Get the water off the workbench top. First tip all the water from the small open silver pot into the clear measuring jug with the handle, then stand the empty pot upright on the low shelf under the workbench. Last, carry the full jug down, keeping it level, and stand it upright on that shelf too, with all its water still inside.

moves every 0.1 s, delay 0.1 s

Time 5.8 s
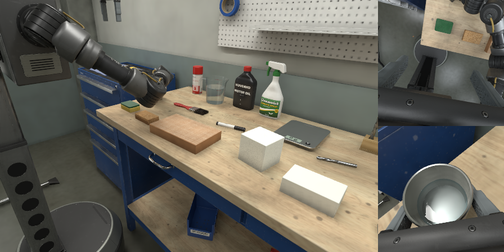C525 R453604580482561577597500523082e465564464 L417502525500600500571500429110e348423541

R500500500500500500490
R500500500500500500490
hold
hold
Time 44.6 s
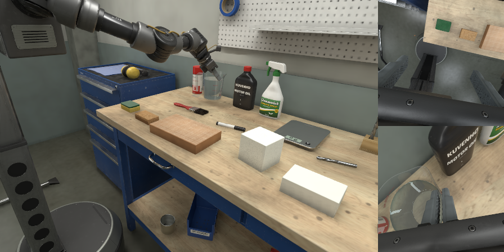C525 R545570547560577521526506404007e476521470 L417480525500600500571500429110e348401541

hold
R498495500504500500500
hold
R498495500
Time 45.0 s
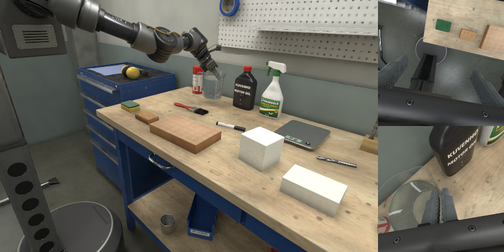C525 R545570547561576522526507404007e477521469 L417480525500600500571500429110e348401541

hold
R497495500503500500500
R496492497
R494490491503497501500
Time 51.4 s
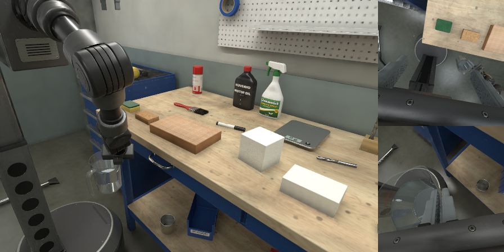C525 R433635443479576561597509521006e458528370 L417494525500600500571500429110e349415542

R499520499e501521500 L499523500e500524500
R499522499e501522500 L498524500e500525501
R499522500e501522500 L499524501e500524501
R499520500e502520500 L499523501e500523500
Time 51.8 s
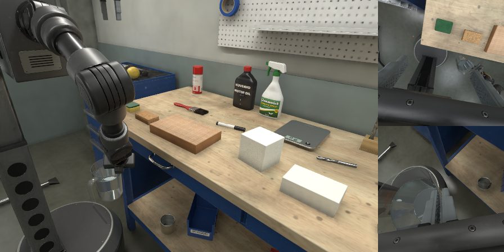C525 R433643443479576561597509521006e458535370 L417502524500600500571500429110e349422542

R499518500e502519500 L499522501e499523499
R499519499e502520500 L499523500e500524499
R499522499e501522500 L499524500e500524500
R499522499e501522501 L499524500e500524500
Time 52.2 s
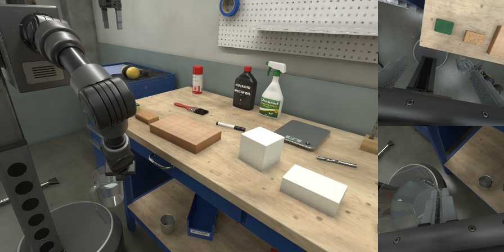C525 R433653443479576561597509521006e458546370 L417512524500600500571500429110e349433542

R499520500e502521500 L499523501e499523500
R499520500e502521500 L499523501e500524500
R499522500e501522500 L499524501e500524501
R499521499e501521500 L499523500e500524500
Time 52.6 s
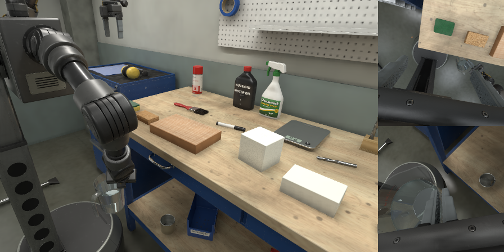C525 R433661443479576561597509521006e458553370 L417521525500600500571500429110e349440542

R499521499e502521500 L499524500e500524500
R500519499e502520500 L499523500e499524499
R499521500e502522500 L499524500e500524500
R499521500e501521500 L499524501e500524500
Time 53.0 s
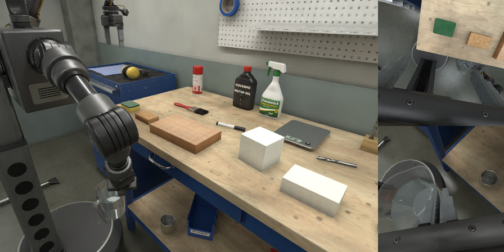C525 R433671443479576561597509521006e458564370 L417531524500600500571500429110e349451542

R499521500e501521500 L499523501e500524500
R500520500e502521500 L499523501e500524500
R499520499e502520500 L499523500e499524500
R499522499e502522500 L499524500e500524500
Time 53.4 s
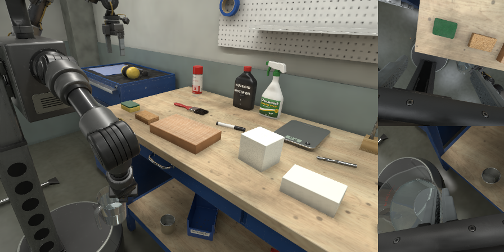C525 R433679443479576561597509521006e458571370 L417539525500600500571500429110e349458542

R499522499e501522500 L499524500e500524500
R499521500e501521500 L499523501e500524500
R499517500e502518500 L499521501e499523499
R499514500e504515499 L499517501e498522498
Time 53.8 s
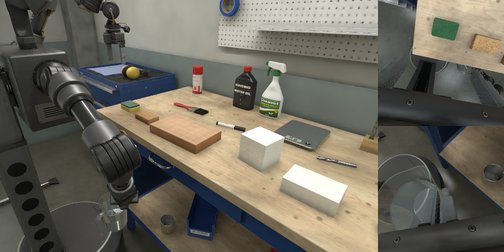C525 R433688443479576561597509521006e458581370 L417548524500600500571500429110e349467542

R500509499e503510500 L499512500e498516498
R499504499e501508500 L499507500e499509499
Re500502500
hold
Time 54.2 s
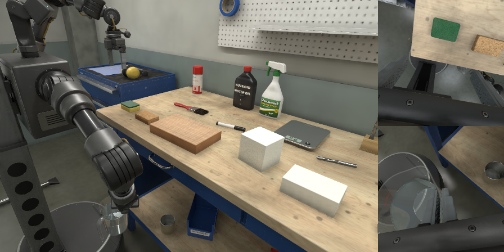C525 R433693443479576561597509521006e458586369 L417553524500600500571500429110e348474541

hold
hold
R501501502500501502500
R502504505500503502500
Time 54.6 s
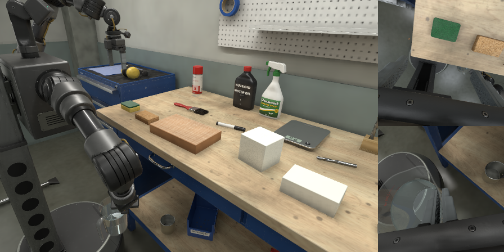C525 R433693443479576561597509521006e458586369 L417553525500600500571500429110e348474541

R504511509500505502500
R505517513500508502500
R508526518500511502500
R510532523500513502500e486540513
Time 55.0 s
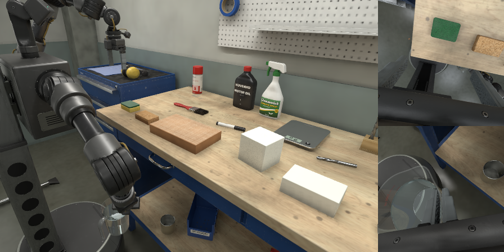C525 R435699447484576563599509514006e455595371 L417553525500600500571500429110e348474541

R512537527499515502500e484544517
R513538529499517501500e481546520
R514535531499519501500e480544521
R515529531500520502500e480540521
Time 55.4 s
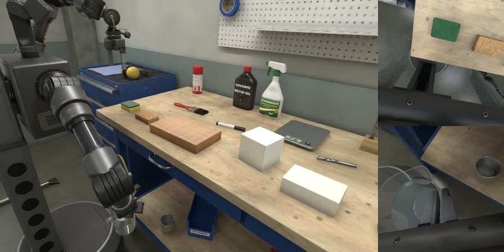C525 R440715457498576565599508493006e447612377 L417553525500600500571500429110e348474541

R515522531500520502500e482535521
R514516530500520502500e482531521
R514511530500520502500e483527521
R514507529501520502500e484525521
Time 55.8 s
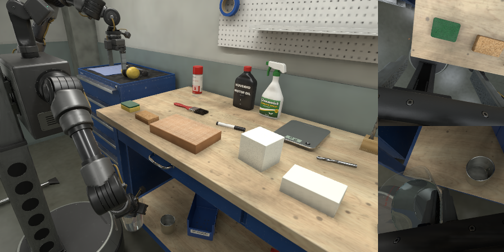C525 R445724468514577562595508470006e441622383 L417553525500600500571500429110e348474541

R513504529501520502500e484525522
R513502529501520502500e484523523
R513502528501520502500e484523526
R513502529502520502500e483522528
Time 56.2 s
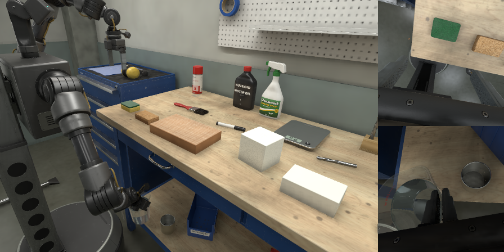C525 R451727480532577555582507443006e432634394 L417553525500600500571500429110e348473541

R512502528502520502500e484523531
R512501528502519501500e483521533
R512502527501519501500e483519535
R511502525502517501500e484517536
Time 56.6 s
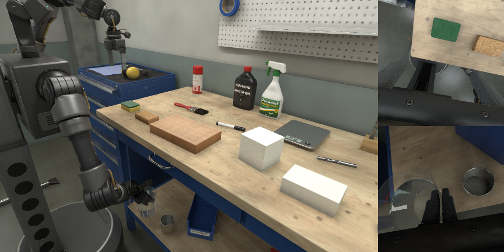C525 R456729490544577546566507425006e427641403 L417553525500600500571500429110e348474541

R508507521502515502500e486515534
R507512516502511501500e488512531
R502518510502506501500e491510526
R501520504502503501500e494506519
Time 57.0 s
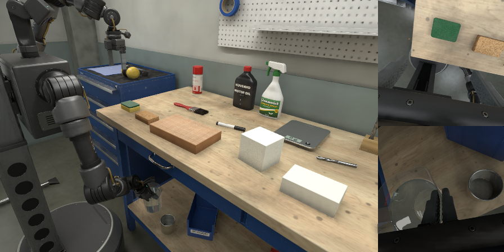C525 R460734499553577535548507413006e420647420 L417553525500600500571500429110e348474541

R499517500e496504512
R499511499e498503508
R498506499e499502504
R498504500502499501500e499502503
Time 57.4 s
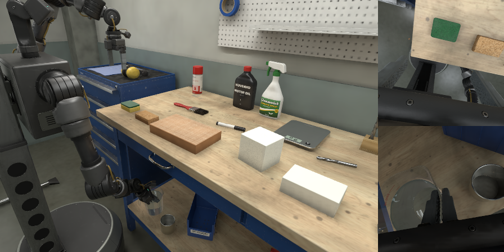C525 R461741499553577534546507412006e418648425 L417553525500600500571500429110e348474541

R499503500e500502502
R499501500e500502502
R499502499e499502502
R498502500e498502503
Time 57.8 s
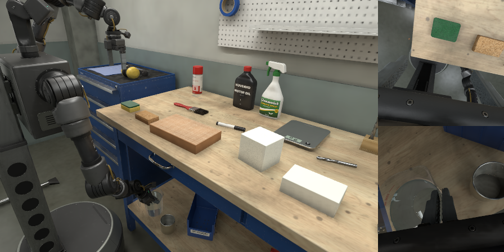C525 R461742500553578535547508412006e418648426 L417553525500600500571500429110e348474541

R498502500e499503503
Re499502503
hold
hold
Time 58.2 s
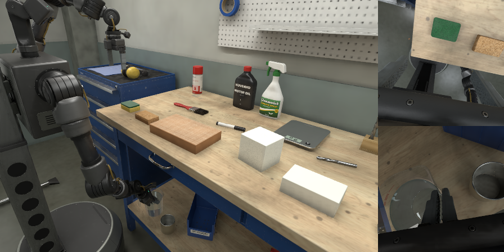C525 R461743499553578535547508412006e418648426 L417553525500600500571500429110e348473541

R499498500500500502500
hold
hold
R500497500
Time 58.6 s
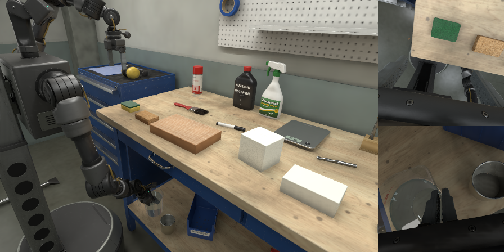C525 R461743499551579534547507412006e419648426 L417553525500600500571500429110e348474541

hold
R500499500502500498540
hold
hold
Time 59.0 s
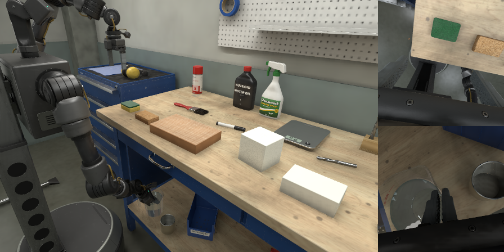C525 R461743499552578534547507412008e418648426 L417553525500600500571500429110e348473541

hold
hold
hold
hold
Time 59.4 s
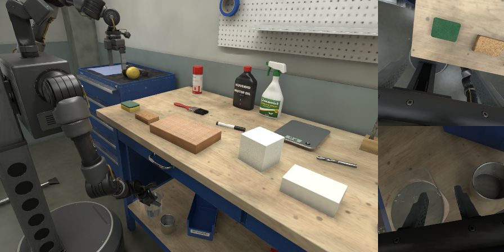C525 R461743499553578535547508412046e418648426 L417553525500600500571500429110e348474541

R496498498501500499500
R492495497501500498500
R487488494
R486482491
